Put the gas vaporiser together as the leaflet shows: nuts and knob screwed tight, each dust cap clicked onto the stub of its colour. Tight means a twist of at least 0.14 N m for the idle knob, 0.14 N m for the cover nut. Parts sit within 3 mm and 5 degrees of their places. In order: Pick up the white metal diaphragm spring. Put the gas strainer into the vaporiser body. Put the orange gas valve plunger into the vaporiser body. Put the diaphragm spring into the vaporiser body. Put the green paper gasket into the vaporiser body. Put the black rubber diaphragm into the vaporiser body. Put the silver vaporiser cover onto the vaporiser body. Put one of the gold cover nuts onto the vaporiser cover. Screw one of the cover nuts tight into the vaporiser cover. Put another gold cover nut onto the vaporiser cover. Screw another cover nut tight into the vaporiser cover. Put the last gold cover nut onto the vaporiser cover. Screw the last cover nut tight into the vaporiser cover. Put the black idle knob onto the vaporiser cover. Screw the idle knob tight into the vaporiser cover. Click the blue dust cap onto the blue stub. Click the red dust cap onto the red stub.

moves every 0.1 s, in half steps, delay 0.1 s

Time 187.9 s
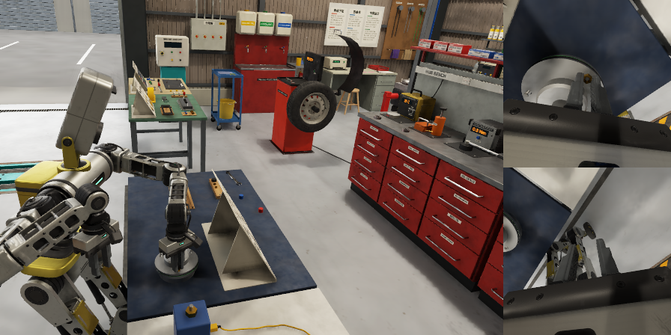C524 R410665440500600500461500408029e361641396 L450705491501600500430500429012e434651561

hold
L499502498
L499504498
hold
L500500500
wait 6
L500502500500504500500
L500502500500528500500
L500502500500554500500
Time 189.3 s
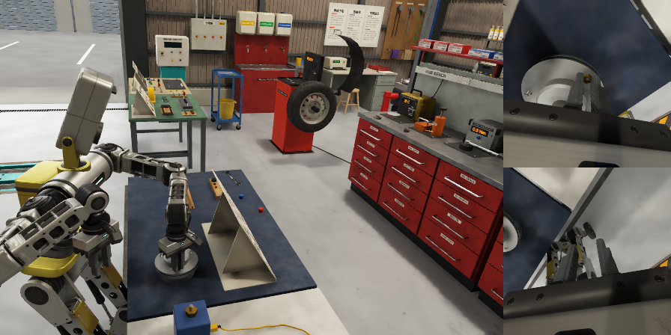C524 R410665440500600500461500408029e361641396 L450705491501600500429500429012e434651561

L500502500500568500500
L499504498500570500500
L499504498500570500500
L499504498500570500500
L499504498500572500500e501492497
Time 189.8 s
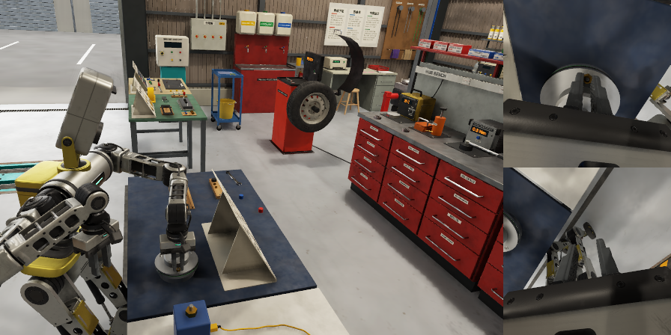C524 R410665440500600500461500408029e361641396 L450705491501600500402501480012e434651561

L497504499500566500500
L497504499500542500500
hold
hold
hold
